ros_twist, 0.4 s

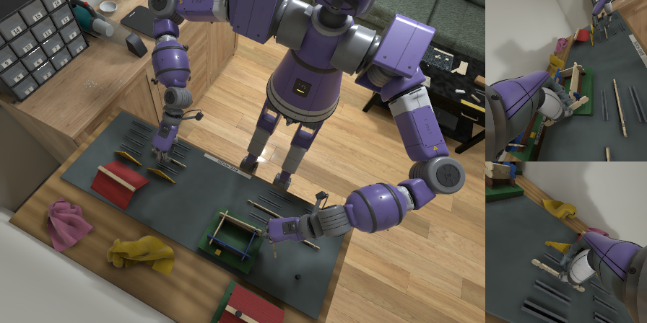R 377 -323 51, 7 0 -100, 100 1 7, 13, tips 15 33 125, 23 61 126, 7 60 125, -10 40 66. L 470 126 110, 3 -6 -100, -50 86 -6, 0, tips 15 -39 124, 23 -54 126, 6 -53 125, -10 -43 56. Base. Camera 739 54 970, -46 -13 -88, -45 89 11

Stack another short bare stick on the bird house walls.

right_twist: {linear: {x: -0.005, y: -0.006, z: -0.019}, angular: {x: 0.00, y: 0.00, z: 0.00}}
right_gripper: {position: 0.013}
right_thumb: {thumb_x: 0.000, thumb_y: 0.000, thumb_z: 0.000}
right_index: {index_x: 0.000, index_y: 0.000, index_z: 0.000}
right_middle: {middle_x: 0.000, middle_y: 0.000, middle_z: 0.000}
right_ring: {ring_x: 0.000, ring_y: 0.000, ring_z: 0.000}
left_twist: {linear: {x: 0.082, y: -0.095, z: 0.044}, angular: {x: -0.01, y: 0.01, z: -0.93}}
left_gripper: {position: 0.000}
left_thumb: {thumb_x: 0.000, thumb_y: 0.000, thumb_z: 0.000}
left_index: {index_x: 0.000, index_y: 0.000, index_z: 0.000}
left_middle: {middle_x: 0.000, middle_y: 0.000, middle_z: 0.000}
left_ring: {ring_x: 0.000, ring_y: 0.000, ring_z: 0.000}
cmd_vel: {linear: {x: 0.000, y: 0.000}, angular: {z: 0.000}}
